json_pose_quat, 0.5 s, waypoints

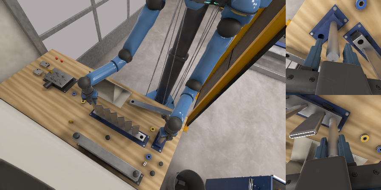R 624 -364 997, 0 0 -100, 56 -83 0, 24. L 601 182 1011, 0 0 -100, 56 -83 0, 46. Base. Camera 925 110 1884, -51 -19 -84, -47 88 9
{"right": {"position": [0.624, -0.364, 0.997], "rotation": [0.001, -0.956, -0.294, -0.001], "gripper": 0.024}, "left": {"position": [0.601, 0.182, 1.011], "rotation": [0.001, 0.957, 0.291, -0.002], "gripper": 0.046}, "base": [0.000, 0.000, 0.000]}

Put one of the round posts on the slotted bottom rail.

{"right": {"position": [0.624, -0.364, 0.991], "rotation": [0.001, -0.956, -0.293, -0.003], "gripper": 0.010}, "left": {"position": [0.602, 0.182, 0.995], "rotation": [-0.003, 0.956, 0.293, 0.002]}}
